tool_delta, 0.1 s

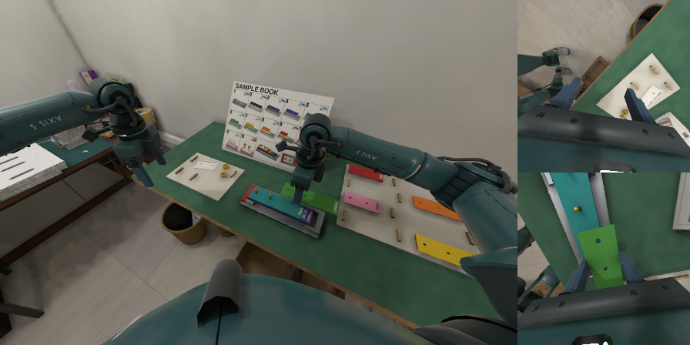R 127 402 338, 0 100 0, 45 0 89, 54. L -297 336 363, 0 100 0, -1 0 100, 80. Base. Camera 1367, 0 68 73, 100 0 0

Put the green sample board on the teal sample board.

R543489495500501500490 L500500500 B500500500
